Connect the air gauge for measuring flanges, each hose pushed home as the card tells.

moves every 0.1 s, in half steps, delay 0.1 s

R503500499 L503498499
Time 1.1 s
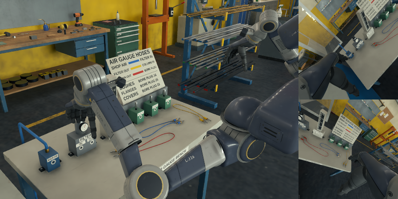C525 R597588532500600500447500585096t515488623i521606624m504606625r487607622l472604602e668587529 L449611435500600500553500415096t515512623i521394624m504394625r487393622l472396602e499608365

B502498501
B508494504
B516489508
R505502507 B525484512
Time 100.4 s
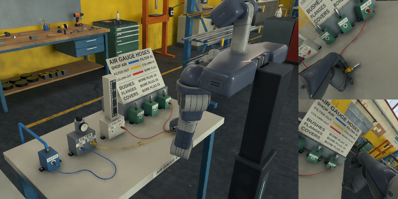C525 R564643636484597520440475576012t518527606i517566608m506544574r490540566l478539560e666601594 L545712582505600507580500440003t517466606i518440608m506456575r490460566l479461559e537669488

Lt501492495i502508495m500500497r500500497l500499498
L499496496t502485491i503514491
L490478493t502484491i503515491m500500497r500500497l501500497
L477460486501494496500t503483491i503516491m500500497r500500497l501500498
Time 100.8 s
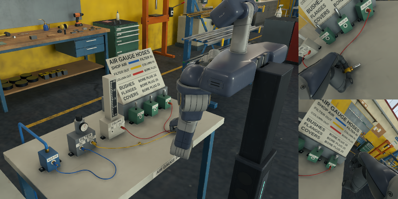C525 R564643636484597520440475576012t518527606i517566608m506544574r490540566l478539560e666601594 L545711582505600507580500440001t517465604i519442606m506456572r490460564l479460558e537669488

L450454474503478486500m500500497r500500497l501500498
L425458463503460475500m500500497r500500497l500500498
L410468454502448466500m500500497r500500497l500500498
L402476452502442460500
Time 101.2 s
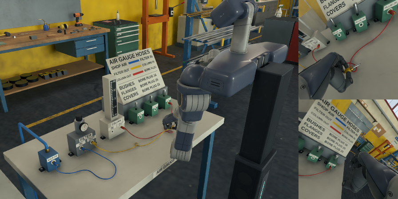C525 R564643636484597520440475576012t518527606i517566608m506544574r490540566l478539560e666601594 L530701575520597512592486463000t518464605i519442607m506456568r490460560l479460554e536671483

L400484450502442460500m500500497r500499497l500499498
L402488452502442460500
L403492450502440460500m500500497l500499498
L402494452502440460500
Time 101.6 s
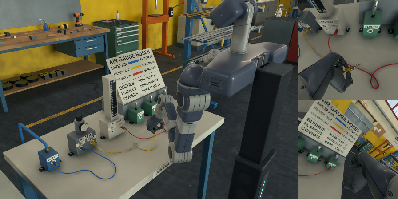C525 R564643636484597520440475576012t518527606i517566608m506544574r490540566l478539560e666601594 L512699567538589526592460499000t518464605i519442607m507456565r490459557l479459552e535671481

L400498453501442462500m500499498r500499499l500499499
L402500454501442462500
L400504456502442460500
L402508457502444463500r500498499
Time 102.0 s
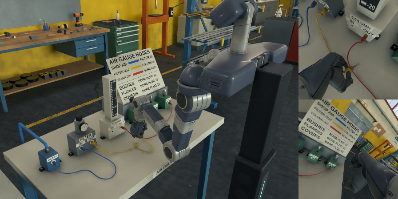C525 R564643636484597520440475576012t518527606i517566608m506544574r490540566l478539560e666601594 L490698558547575547568435535000t518464605i519442607m506455563r490458556l478458551e531670484

L408510466501454470500
L418512476501468479500
L436512488501484490500
L455510498
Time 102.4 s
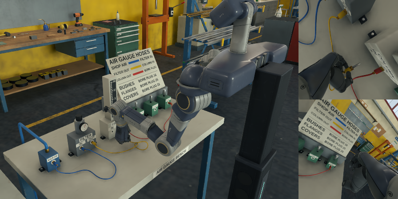C525 R564643636484597520440475576012t518527606i517566608m506544574r490540566l478539560e666601594 L471700552545564562539423551000t518464605i519442607m506455563r490457556l478458551e523666491

L477506500
L493502499
hold
hold
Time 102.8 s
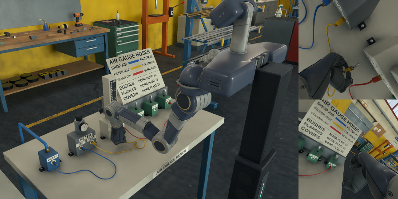C525 R564643636484597520440475576012t518527606i517566608m506544574r490540566l478539560e667601594 L466702553545564562539423551000t518464605i519442607m506455563r490457556l478458551e519664493

L501498499500498500500
hold
L500500497
hold
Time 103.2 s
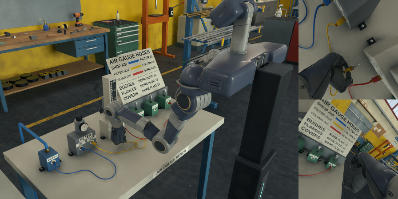C525 R564643636484597520440475576012t518527606i517566608m506544574r490540566l478539560e666601594 L466701553544564562539424551000t518464605i519442607m506455563r490457556l478458551e519664493

hold
hold
hold
L492498509503502503500
L483498517504504504500
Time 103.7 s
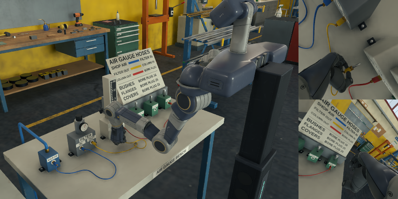C525 R564643636484597520440475576012t518527606i517566608m506544574r490540566l478539560e666601594 L466702554544564563540424551000t518464605i519442607m506455563r490457556l478458551e519664493

L479498519
L480500514
L485498510
L487498507
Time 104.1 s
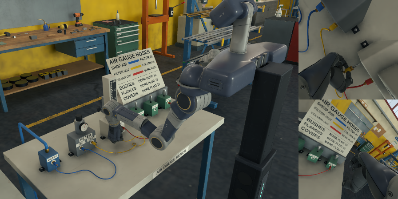C525 R564643636484597520440475576012t518527606i517566608m506544574r490540566l478539560e666601594 L462702557544564563541423549000t518464605i519442607m506455563r490457556l478458551e516662496

L490498507
L492500506
hold
hold
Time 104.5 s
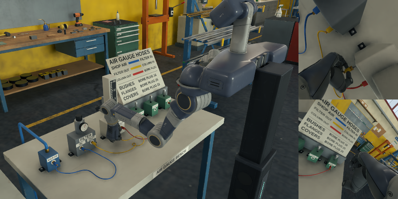C525 R564643636484597520440475576012t518527606i517566608m506544574r490540566l478539560e667601594 L460702559544564563541423549000t518464605i519442607m506455563r490457556l478458551e514660497

hold
L493498504
L485498510t502484492i504516490
L482498513
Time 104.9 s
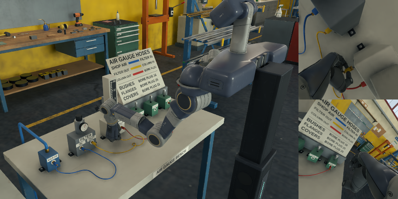C525 R564643636484597520440475576012t518527606i517566608m506544574r490540566l478539560e667601594 L459702560544564563541423549000t518464605i519442607m506455563r490457556l478458551e513659498

L479498516
L480498514
L479496516
L478498517
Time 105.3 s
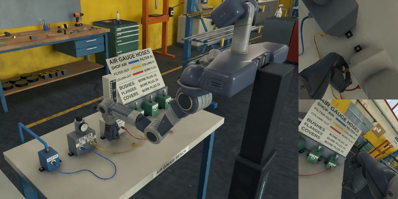C525 R565643635484597520440474576012t518527606i517566608m506544574r490540566l478539560e666601594 L456702562545564562540423550000t515464605i518442607m506455563r490457556l478458551e509656501

L476498519
L482498513
hold
hold
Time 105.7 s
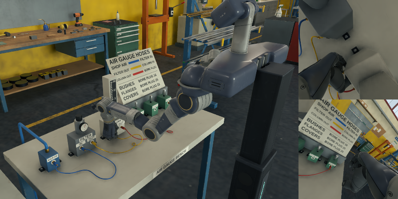C525 R564643636484597520440475576012t518527606i517566608m506544574r490540566l478539560e666601594 L454702564544564562541424550000t514464605i518442607m506455563r490457556l478458551e508654502

L490498504
L494498500
L500498497
L501498496
L504498496
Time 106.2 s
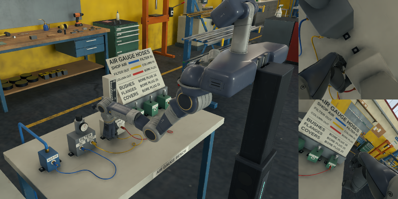C525 R564643636484597520440475576012t518527606i517566608m506544574r490540566l478539560e666601594 L455702564544564563541424550000t515464605i518442607m506455563r490457556l478458551e508655501

hold
Lt503484490
hold
L501498496
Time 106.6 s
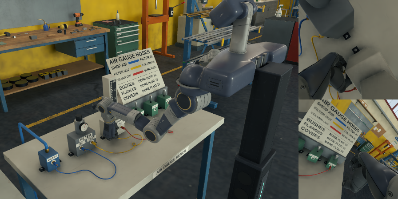C525 R564643636484597520440475576012t518527606i517566608m506544574r490540566l478539560e666601594 L455702564544564563541423549000t516464605i518442607m506455563r490457556l478458551e509656501

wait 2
Lt502492496i502509496
L500498497t500500501i500501500
L501498496t500501500i500499500
L503496491t500503501i500498499
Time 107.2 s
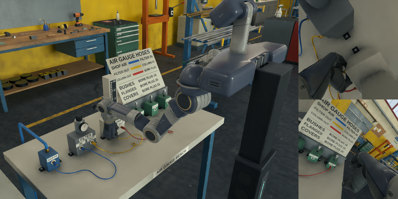C525 R564643636484597520440475576012t518527606i517566608m506544574r490540566l478539560e667601593 L455701564544564563541423550001t516465605i519442608m506455563r490457556l478458551e509656501

L503490480t500504500i500497499
L501480467t500506501i499494500m500501503r500501502l500501501
L501466448m500501507r500504503l500502504
L508460432500502500500t501503500i499496500m500502507r500501505l500501503
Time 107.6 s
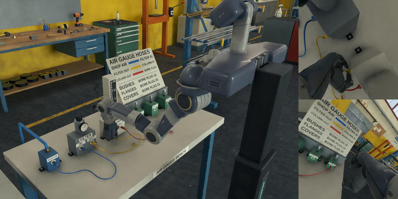C525 R564643636484597520440475576012t518527606i517566608m506544574r490540566l478539560e667601593 L455699560544564563541423550008t516470606i518437607m506455563r490457556l478459551e510657499

L523462433500506503500t500510501i499490500m500500506r500501503l501501505
L539464440499512507500t498514506i498482508m500500505r499499505
L543462442496528521500t498515509i498486508l501501504
L542460437495544534500t498510507i499491507r500499503l500500502
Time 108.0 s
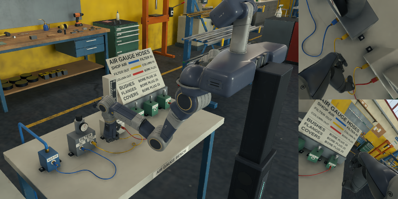C525 R564643636484597520440475576012t518527606i517566608m506544574r490540566l478539560e667601594 L461690545545567559548426547029t516483610i516421613m507457573r490459562l479461557e517664491

L537458433495550537500m500500501r500500502l500500502
L530458435496548535500
L522464443496540530500t500501500
L515472456497532523500r500501501
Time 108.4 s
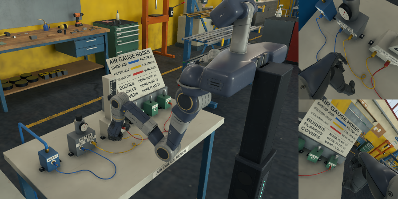C525 R564643636484597520440475576012t518527606i517566608m506544574r490540566l478539560e666601594 L467683532542580543577443529039t514490615i515416617m506457574r490459565l479461559e523668483

L508486474499518513500t501500500
hold
L500500497
hold
